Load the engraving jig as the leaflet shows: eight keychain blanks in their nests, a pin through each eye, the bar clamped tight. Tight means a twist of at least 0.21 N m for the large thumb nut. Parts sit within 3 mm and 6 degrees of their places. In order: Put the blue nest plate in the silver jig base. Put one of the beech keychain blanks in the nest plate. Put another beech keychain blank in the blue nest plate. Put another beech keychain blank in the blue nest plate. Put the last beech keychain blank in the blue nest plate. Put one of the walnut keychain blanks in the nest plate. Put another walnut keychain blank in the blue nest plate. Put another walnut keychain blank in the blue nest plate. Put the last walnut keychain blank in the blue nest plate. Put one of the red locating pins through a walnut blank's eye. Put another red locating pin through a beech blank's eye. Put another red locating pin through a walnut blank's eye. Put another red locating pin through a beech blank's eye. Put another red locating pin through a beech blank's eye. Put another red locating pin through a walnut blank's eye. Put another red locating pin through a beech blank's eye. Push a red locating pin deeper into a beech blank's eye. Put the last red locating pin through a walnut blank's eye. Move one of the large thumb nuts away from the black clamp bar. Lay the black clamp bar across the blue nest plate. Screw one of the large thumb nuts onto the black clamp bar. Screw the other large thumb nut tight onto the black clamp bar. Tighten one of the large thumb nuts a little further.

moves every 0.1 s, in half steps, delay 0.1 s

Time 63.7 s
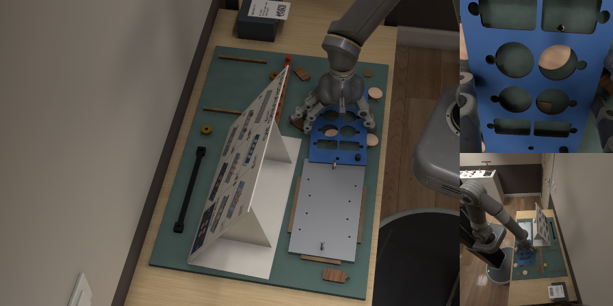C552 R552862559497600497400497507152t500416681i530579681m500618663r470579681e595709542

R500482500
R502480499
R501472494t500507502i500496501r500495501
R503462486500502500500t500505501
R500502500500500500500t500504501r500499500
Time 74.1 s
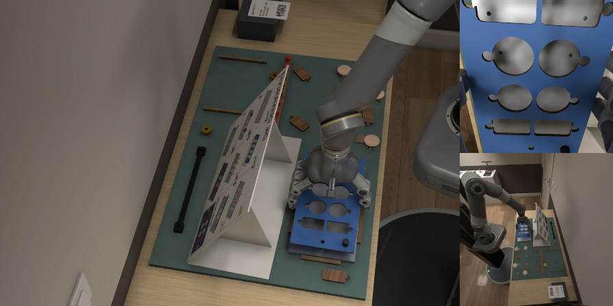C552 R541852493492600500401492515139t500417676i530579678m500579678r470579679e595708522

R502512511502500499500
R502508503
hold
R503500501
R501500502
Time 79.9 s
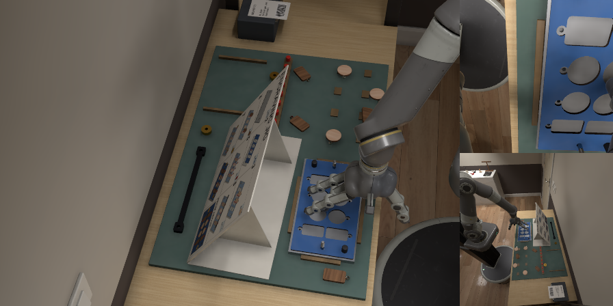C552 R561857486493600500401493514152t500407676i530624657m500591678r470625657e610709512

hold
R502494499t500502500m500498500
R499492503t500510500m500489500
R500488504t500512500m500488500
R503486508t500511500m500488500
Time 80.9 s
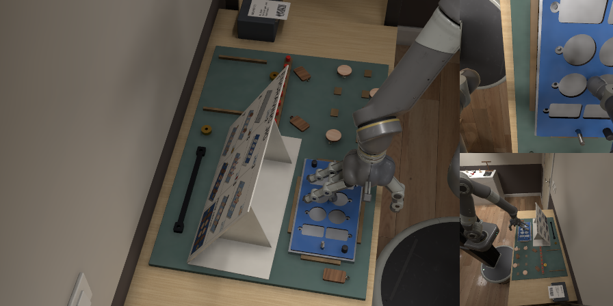C552 R560854493493600500402493517118t500425677i530624657m500567678r470625657e614707515

R502500541501504502500t500508499m500488500
R502498541500506500500t500509500m500488500
R503498543500506500500t500509500m500488496
R503498543500504500500t500510500m500488490
R504498540500504500500t500510500m500487483
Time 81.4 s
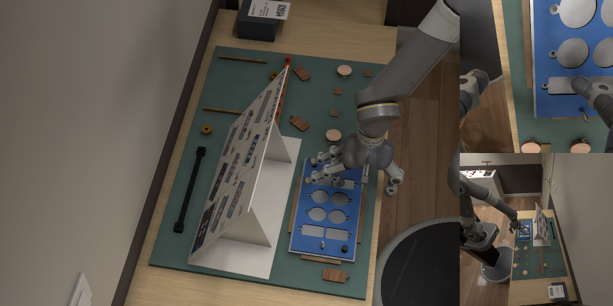C552 R561854504492600500403492522088t500436676i530624657m500548677r470625657e617707517

R503498538503506501500t500510500m500489486
R501500539503506501500t500510500m500497493
R501500539500504500500t500511494m500498498
R501500539500504500500t500512489
R495502538500504500500t500512484
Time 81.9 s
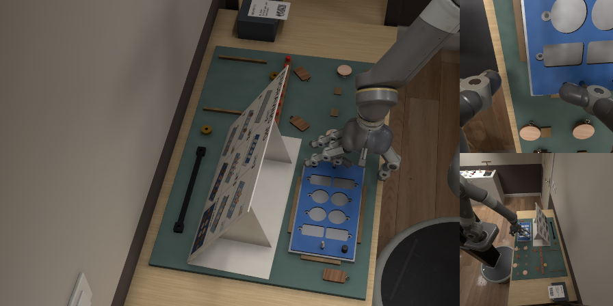C552 R561853515492600501404492526059t500451675i530624657m500534661r470625657e619706520

R490504537500504500500t500507490
R485504537503504501500t500503494
R486504534503504501500t500501497
R488504533500506500500t500501498
R486506534t500502499
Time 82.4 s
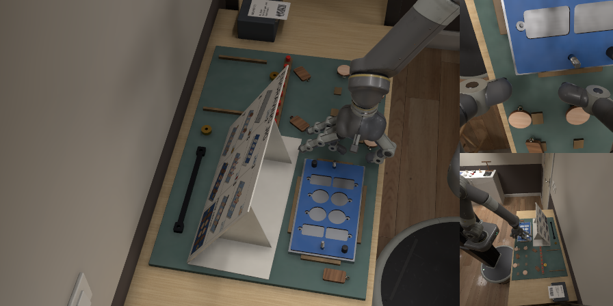C552 R559854525492600501405492530046t500463659i530624657m500533660r470625657e617707523

R485504537501504502500t500500502i500499501m500496498r500499501
R485504537501504502500t500502500i500501500m500499500r500500499
R485504537500504500500t500501500i500499501m500497499r500499500
R485504540500504500500i500501500m500502501r500501499
R486504539501504502500r500503497
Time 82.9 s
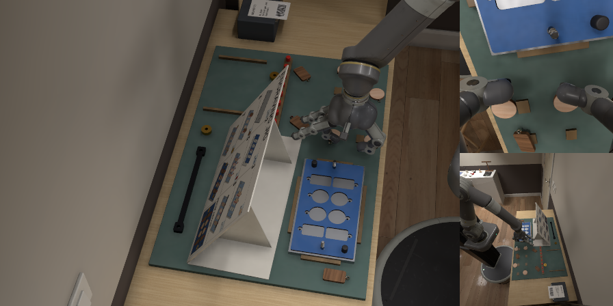C552 R555856535492600501406492534042t500465658i530625657m500531660r470621660e613709527

R487506536501504502500r500503497
R487506536501504502500r500505496
R485506537500504500500
R487506536500504500500r500505496
R489508532501504502500
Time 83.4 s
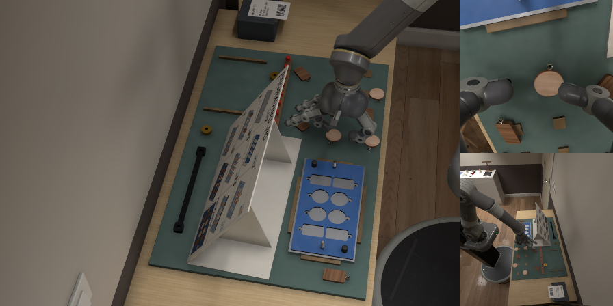C552 R551857546491600502408491538044t500465658i530625656m500532660r470622660e609711532

R492508521
R497508511502502499500
hold
hold
R500500500
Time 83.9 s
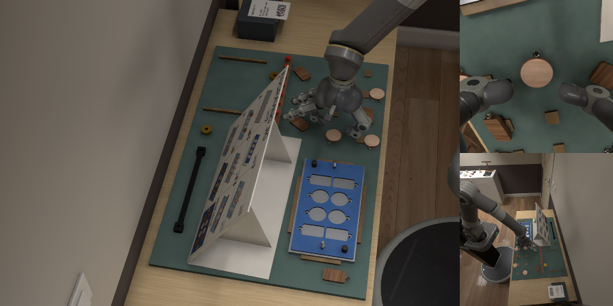C552 R549859551491600502409491540044t500465658i530625656m500532660r470625657e606713534

hold
R500502500
R500512500
R499524498
R499526498
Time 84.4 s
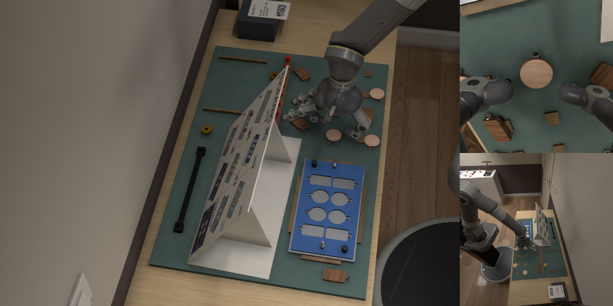C552 R549861551491600503409491540044t500465658i530625656m500532660r470625657e605713534

R499520498
R501516497
R499512498499500503500
R500506500
R503502501500500500500
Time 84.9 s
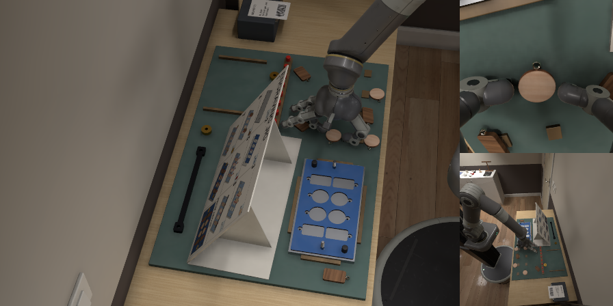C552 R549866551491600502409491540044t500465658i530625656m500532660r470625657e601715536

hold
hold
Rt500506500m500496500
Rt500507500m500495500
Rm500495500
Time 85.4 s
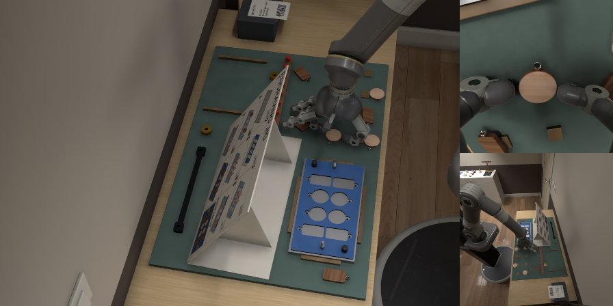C552 R549866551491600502409491540040t500467658i530625656m500531660r470625657e601715536

Rt500504500m500495500
Rt500501498i500499501m500496498r500499501
Ri500496504m500495497r500497502
Rt500502498i500494505m500494497r500496503
R500500500m500496499r500496503
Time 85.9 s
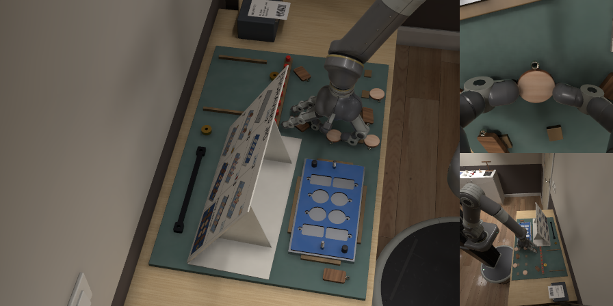C552 R549866551491600502409491540032t500471657i530623658m500526659r470622659e601715536

Rr500496504
Rt500503499i500507494m500496499r500505496
Rr500506495
hold
Rr500504496
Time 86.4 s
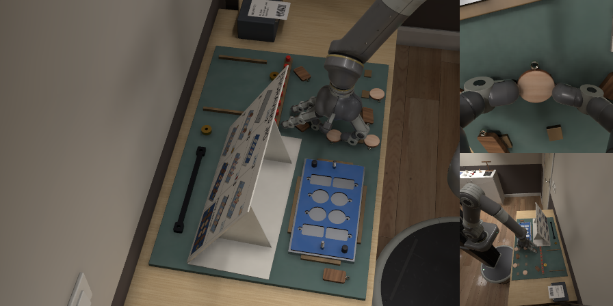C552 R549866551491600502409491540032t500471657i530625656m500526659r470625657e601715536

Rr500502498
Rr500502498
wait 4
R500498500
R500494500
R498486497500502500500
R498476489500510500500
R493462466500528500500
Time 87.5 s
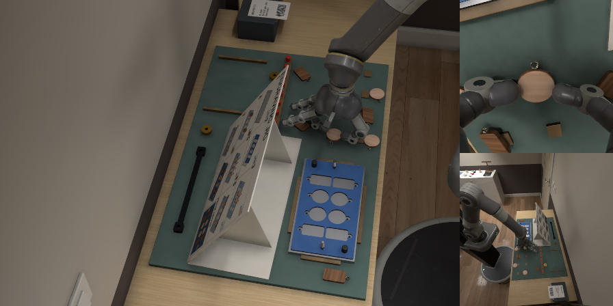C552 R549864550491600503409491541032t500471657i530626656m500526659r470626655e602715535

R488452442500548500500
R481446420500564500500
R478446410500574500500
R476462409500574500500
R476484411499570498500
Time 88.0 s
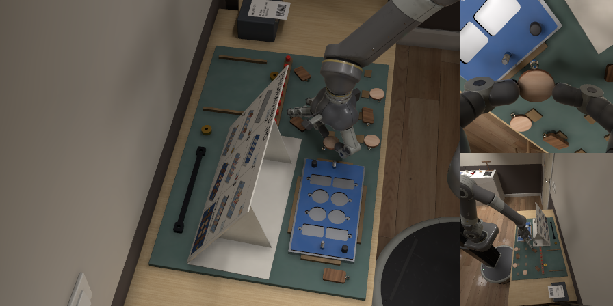C552 R544850530493599507446490583032t500471657i530626656m500526659r470626655e609710522

R478510415499570498500
R477530418500570500500
R481542420500566500500
R484546425498560501500
R490540445498546501500
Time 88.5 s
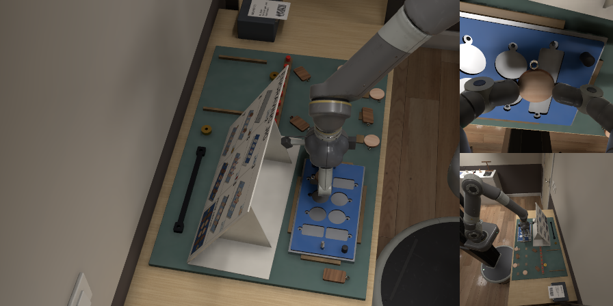C552 R537857506500599510508490599032t500471657i530626656m500526659r470626655e601713511

R495526473499524503500
R499514491499508503500
hold
hold
R498500501
R498502501499500498500
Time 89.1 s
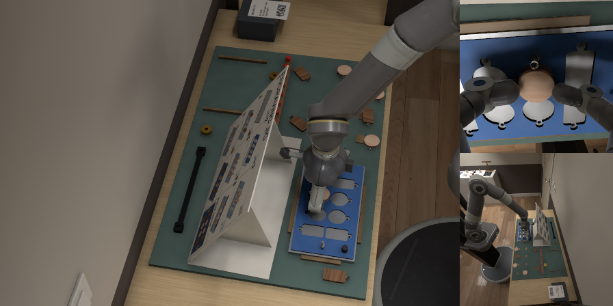C552 R536862501501600510525490596032t500471657i530626656m500526659r470626655e596716506

R498506504
R498508504499500498500
R498508501
hold
hold
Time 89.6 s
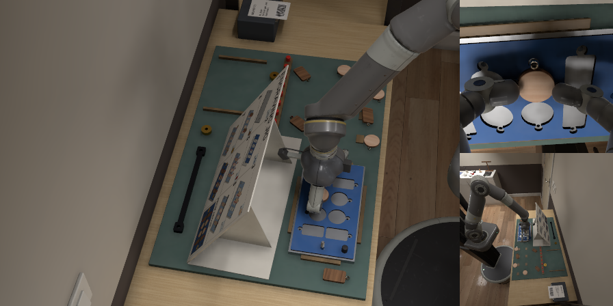C552 R535863501502600509525491596032t500471657i530626656m500526659r470626655e594718506

R500500500
hold
Rt500502499m500497499
R500498500t500501500m500499500r500501500
R500496500t500499500m500501500r500501500
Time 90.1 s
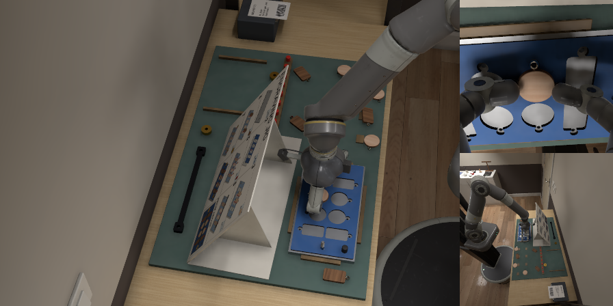C552 R535864501502600509525491596032t500471657i530626656m500526659r470626655e594718506

Rt500497500m500502500
R501496502t500496500m500504500
R503488508t500495500i500499501m500505500r500498502
R505480520
R511476552r500499501
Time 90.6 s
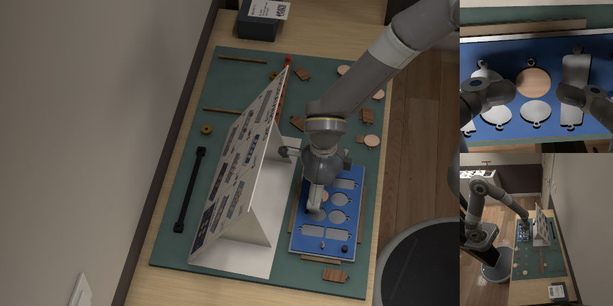C552 R535862502502600509525491596039t500468657i530626656m500530660r470626656e595717506

R517472584
R524470607
R528472617500502500500m500501501
R528480617502508499500
R524490615502516499500
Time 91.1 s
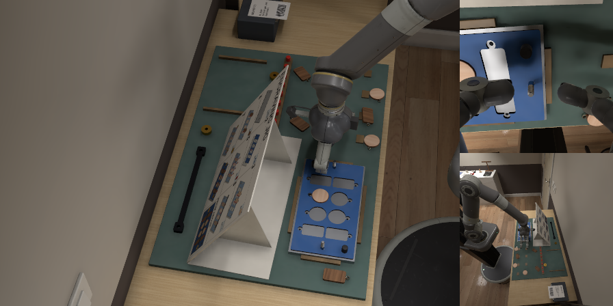C552 R541854529502600509527491596043t500465657i530625657m500532660r470626656e603712516

R523502617500528500500
R522510623500536500500
R524510622502538499500
R524506619503538501500
R526506618503538501500e489514547
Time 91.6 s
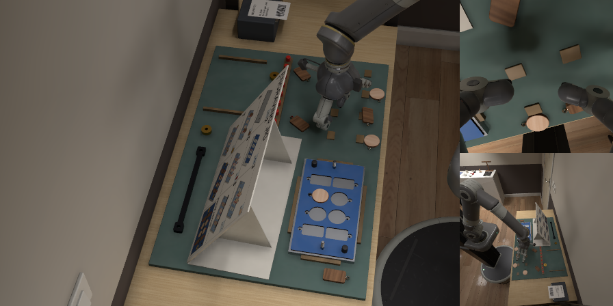C552 R548855562504600508554491584044t500465657i530625657m500532660r470625656e602713527

R526508618503538501500
R529512616502538499500
R529510616500538500500
R527508615501536502500
R524506607503532501500
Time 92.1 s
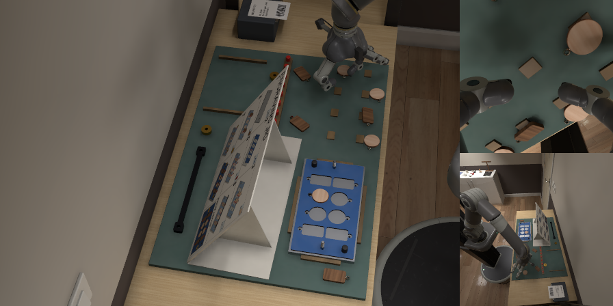C552 R555857595507600506581491559044t500465657i530625657m500532660r470625656e598718541

R517508574503522501500
R511508540503512501500
R503504517
R500502504
R500500500500500500500
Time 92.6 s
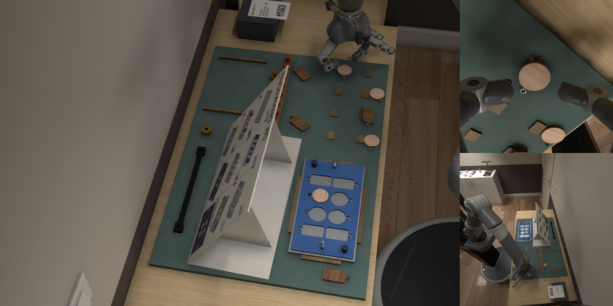C552 R559859610507600506588491546044t500465657i530625657m500532660r470625656e595723549

hold
hold
R501514497500506500500
R501526497500510500500
R501528497502510499500
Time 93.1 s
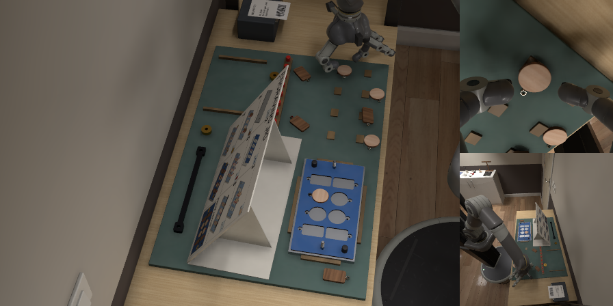C552 R559861610508600505590491543044t500465657i530625657m500532660r470625656e594724549

R501520497500510500500
R501514497501506502500
R502514499
hold
hold
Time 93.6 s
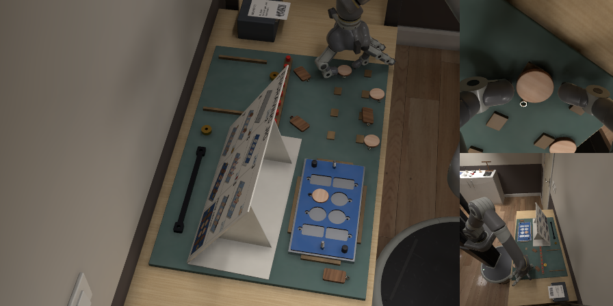C552 R559866609508600505592491538044t500465657i530625657m500532660r470625656e591726551

hold
hold
Rt500506501m500495500
hold
Rt500506500m500495499
Rt500504500m500495500
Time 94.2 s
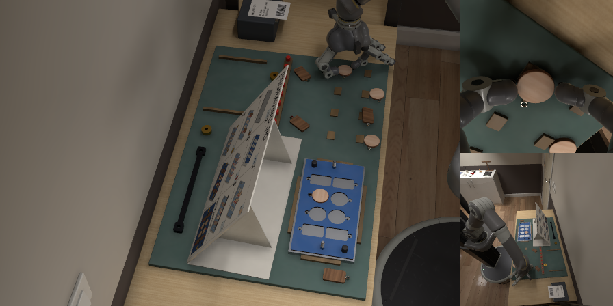C552 R559866609508600505592491538035t500470658i530625657m500528660r470625656e591726551

Rt500498500m500499500
Rt500501499i500498502m500495498r500498502
Ri500497503r500496503
Rt500503499i500496503m500495498r500496504
Rt500503499i500496503m500494498r500497503
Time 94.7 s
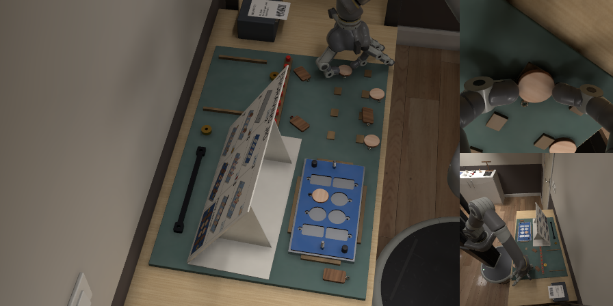C552 R559866609508600505592491538032t500470658i530624658m500526660r470623658e591726551

Rt500504499i500497503m500493498r500494504
Rt500504498i500494505m500492497r500497503
Rt500505498i500506495r500505496
Rr500505496
Rr500505496
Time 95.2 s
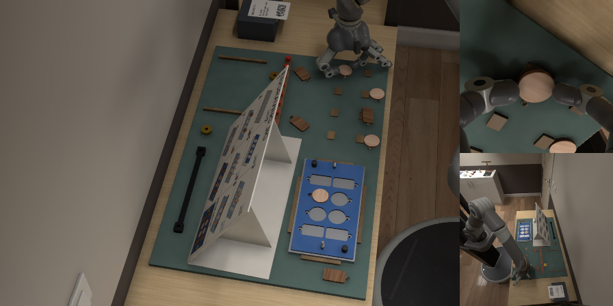C552 R559866609508600505592491538032t500471658i530619662m500526660r470617664e591726551

Ri500503497r500505496
Ri500502498
Ri500502498r500504496
Ri500503497r500505496
hold
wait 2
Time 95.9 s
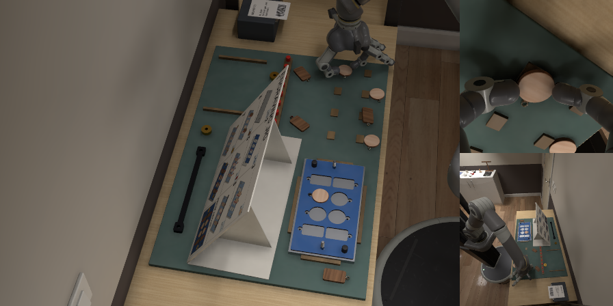C552 R559866609508600505592491538032t500471658i530626656m500526660r470625657e591726551

R500498500
R500494500
R499488494500498500500
R498482482499494498500
R495478449499478498500
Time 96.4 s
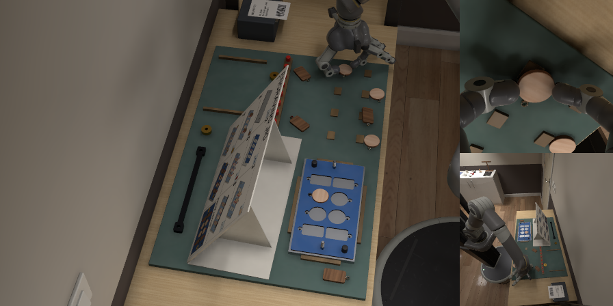C552 R559865609508600505592491539032t500471658i530626656m500526660r470626655e592725550

R489478413499462498500
R485484389499452498500
R485490380498448497500
R485492377500448496500
R484492378500448496500
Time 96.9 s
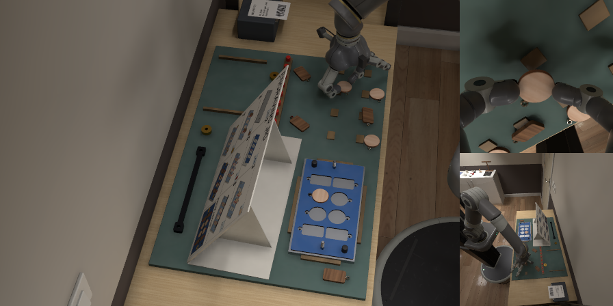C552 R556860584507599507572490569032t500471658i530626656m500526660r470626655e598717538

R484490376498446497500
R486486375498448497500
R485486373499448498500
R480488373501446497500
R479488379500446496500
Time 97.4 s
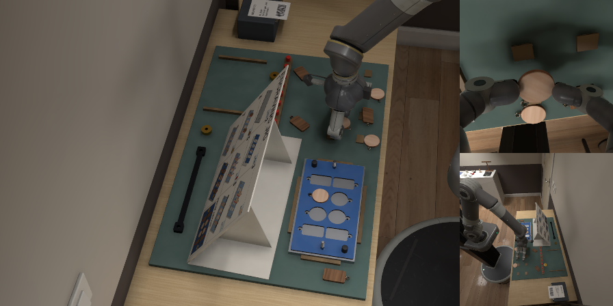C552 R552857549505599511528488595032t500471658i530626656m500526660r470626655e605712523

R480488381500448496500
R479488379499448498500
R483492377499450498500
R485500377501458497500
R486508379501468497500
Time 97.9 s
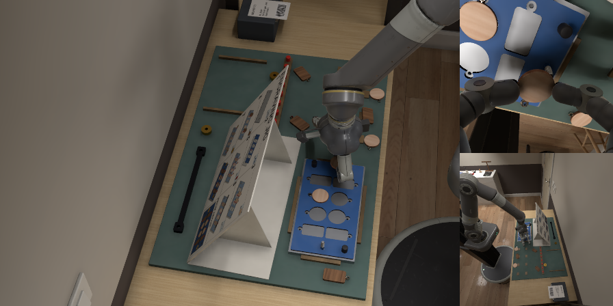C552 R547854518501599514481487597032t500471658i530626656m500526660r470626655e607711513

R487524388501482497500e465518465
R488536401
R493534436
R500522469
R502510492
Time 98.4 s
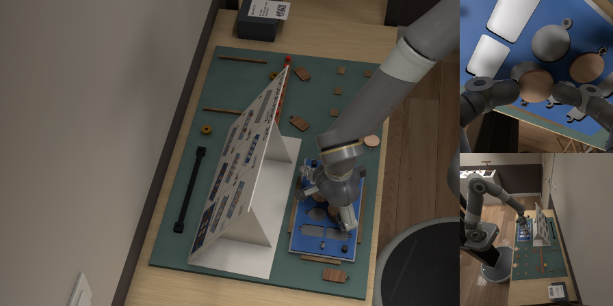C552 R544861487501599516462486591032t500471658i530626656m500526660r470626655e598716502

R500502500
hold
hold
hold
hold
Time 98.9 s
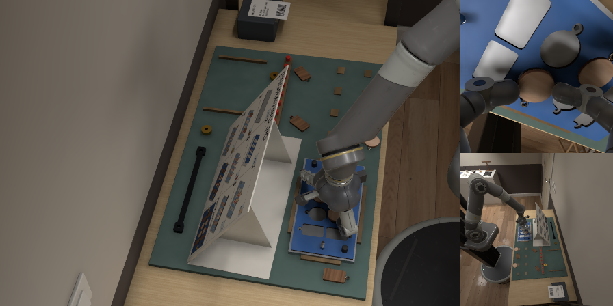C552 R544862486501599515462486591032t500471658i530626656m500526660r470626655e597716502

R501502502499500506500
R504504502497500511500
R506506501498500508500
R503508501
hold
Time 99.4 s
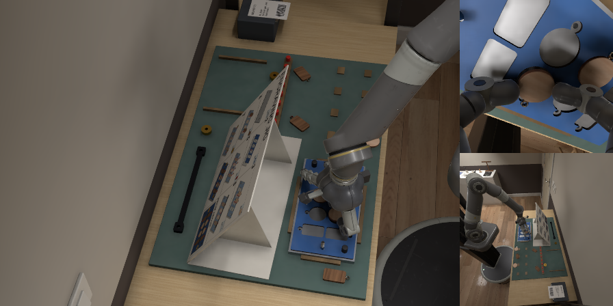C552 R545863486495599514463485592032t500471658i530626656m500526660r470626655e599715502

hold
R502500499
hold
hold
hold
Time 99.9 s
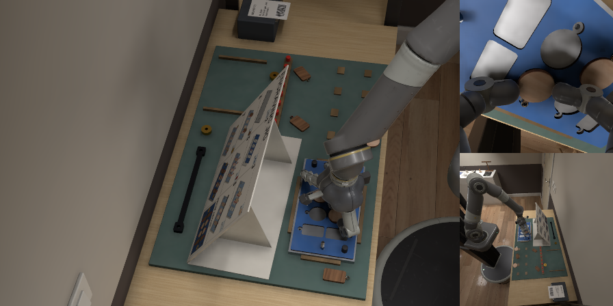C552 R545863486495599514463485592032t500471658i530626656m500526660r470626655e598716501

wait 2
Rt500502499i500501499m500496498
R500498500t500501500i500501500m500499500
R500496500t500498500m500502500
R501494502t500497500m500503500
R502486503t500494500m500506500
R505476509500498500500t500496500i500500501r500499501
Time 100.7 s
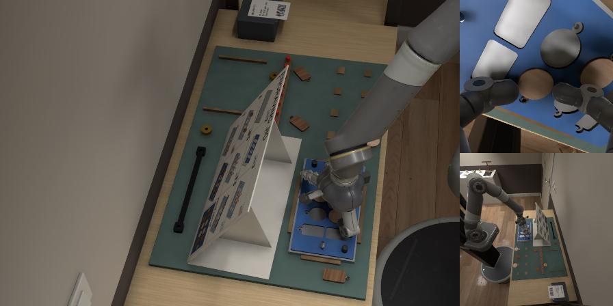C552 R545863486495599514463485592034t500470658i530626656m500527660r470626655e599715502

R516474530498494501500
R529478558497492499500
R539486589497488499500i500499501r500499501
R546496608497486499500
R549502613497486499500
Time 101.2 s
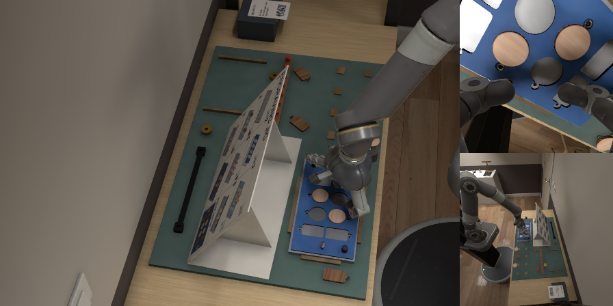C552 R551857499494599512457487589042t500466657i530625657m500532660r470625656e608710509

R548504612497486499500
R548506612497486499500
R551508612499484498500
R551508609499484498500
R548508600499488498500
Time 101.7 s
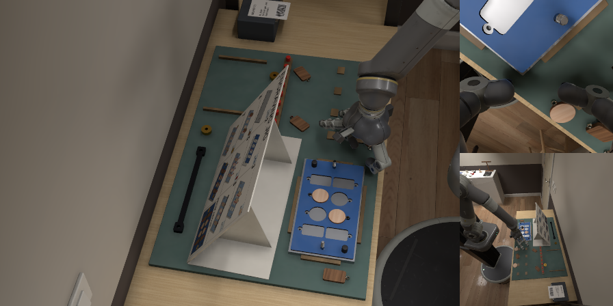C552 R565858530493599508444490582043t500466658i530625657m500532660r470625657e616707521

R533508572500492500500
R519508538500494500500
R507504515
hold
R500500500
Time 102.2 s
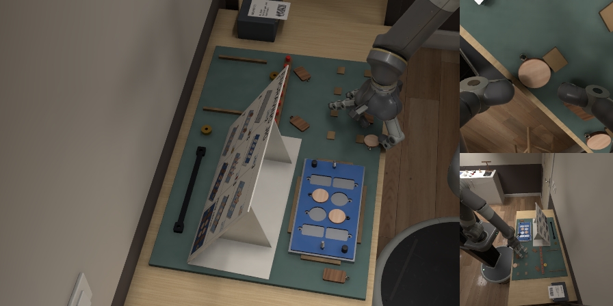C552 R573860547492600505438491578043t500466658i530625657m500532660r470625657e618707528

hold
R500502500
R499514498500496500500
R499524498500490500500
R501524497500488500500
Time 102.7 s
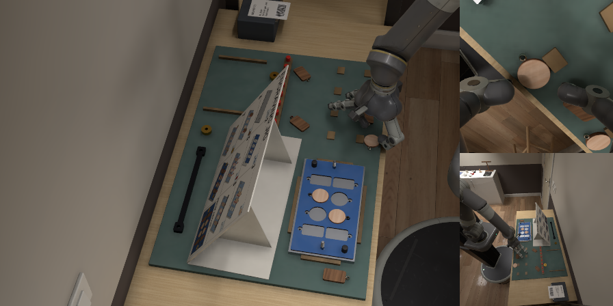C552 R573862547492600506437491577043t500466658i530625657m500532660r470625657e616708528

R501520497500490500500
R502516499500494500500
R500514500
hold
hold
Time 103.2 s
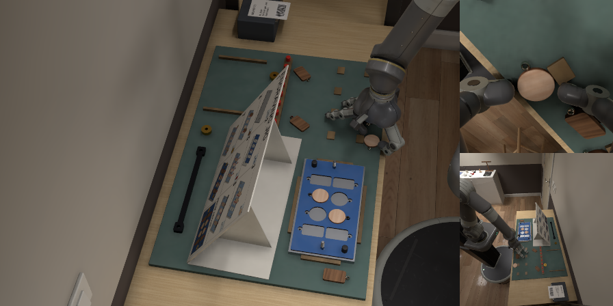C552 R573867546492600505431491572042t500466658i530625657m500532659r470625657e611710531

Rt500505500m500497501
Rt500506500m500491501
Rm500495501
Rt500504500m500496501
Rt500498500m500500501
